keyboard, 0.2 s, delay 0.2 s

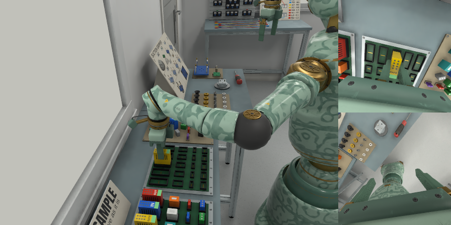R 440 317 1145, 0 100 0, 71 0 71, 110. L -57 561 636, 0 100 0, 15 0 99, 21. Base. Camera 621, -3 53 85, 100 6 0

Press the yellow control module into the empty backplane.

L> f4 x20
